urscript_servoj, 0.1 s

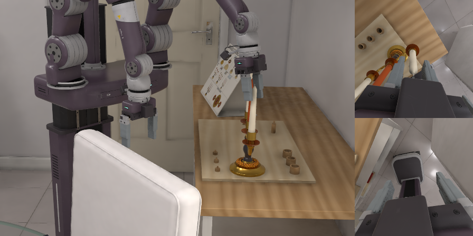R joints -14 7 42 114 0 17 14, 327 -123 196, 0 0 -100, 0 -100 0, 94. L joints 0 17 25 89 1 37 -4, 513 187 310, 20 -1 -98, -6 -100 0, 40. Torso joints 811. Base. Camera 1423 -1092 751, -66 68 -32, 71 70 2
servoj([-0.2418, 0.1275, 0.7296, 1.9923, -0.0002, 0.2929, 0.2418]) # right
rq_move(0) # right
servoj([0.0002, 0.2976, 0.4332, 1.5546, 0.0196, 0.6488, -0.0718]) # left
rq_move(147) # left
set_torso([0.811])
set_base([0.000, 0.000, 0.0000])

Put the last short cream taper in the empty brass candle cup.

servoj([-0.0003, 0.2907, 0.4315, 1.5584, 0.0186, 0.6538, -0.0705]) # left
